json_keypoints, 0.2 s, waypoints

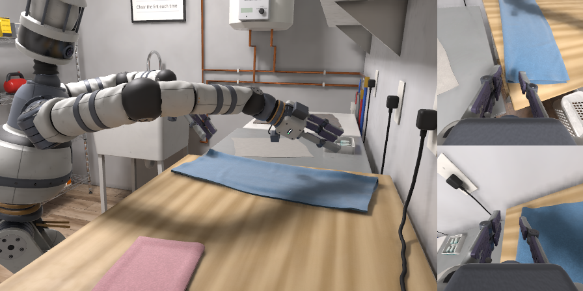R 668 -506 108, 82 -39 -43, -57 -65 -50, 37. L 468 -169 79, 30 -69 -66, -88 -47 9, 34. Camera 34 -1125 322, 43 86 -26, 89 -45 1
{"right": {"points": [569.9, -459.6, 159.5, 684.2, -487.4, 122.7, 651.9, -524.5, 94.2]}, "left": {"points": [431.8, -86.1, 157.9, 444.4, -181.4, 81.2, 491.6, -156.1, 76.3]}}

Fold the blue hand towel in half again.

{"right": {"points": [549.9, -448.6, 164.7, 662.6, -464.0, 117.0, 632.4, -505.7, 93.0]}, "left": {"points": [424.7, -71.6, 173.2, 437.3, -166.3, 95.8, 484.4, -140.8, 90.8]}}
